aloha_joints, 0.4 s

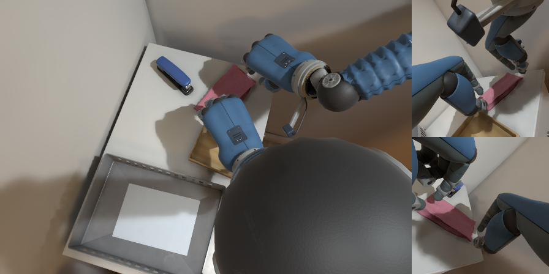R joints 100 2 53 89 -140 -61 97, 779 63 66, 29 -18 -94, 94 26 24, 7, tips 26 51 198, 29 99 200, 11 70 120, -18 64 106. L joints 119 10 10 121 -1 66 -13, 711 228 71, 45 -5 -89, -89 1 -45, 5, tips 27 -52 198, 29 -97 200, 11 -70 120, -18 -65 107. Torso joints 305. Camera 469 417 817, 27 -15 -95, -49 -87 0
[2.069, 0.183, 0.174, 2.116, -0.009, 1.151, -0.229, 0.04, 0.027, -0.052, 0.198, 0.029, -0.097, 0.200, 0.011, -0.070, 0.120, -0.018, -0.065, 0.107, 1.753, 0.038, 0.924, 1.557, -2.444, -1.065, 1.697, 0.05, 0.026, 0.051, 0.198, 0.029, 0.099, 0.200, 0.011, 0.070, 0.120, -0.018, 0.064, 0.106, 0.305]

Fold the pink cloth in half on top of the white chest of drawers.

[2.391, 0.185, 0.162, 2.305, 0.148, 0.922, -0.267, 0.04, 0.027, -0.052, 0.198, 0.029, -0.097, 0.200, 0.010, -0.070, 0.120, -0.018, -0.065, 0.107, 1.920, 0.096, 1.036, 1.613, -2.060, -1.107, 1.442, 0.04, 0.026, 0.051, 0.198, 0.029, 0.098, 0.200, 0.011, 0.070, 0.120, -0.018, 0.064, 0.106, 0.305]
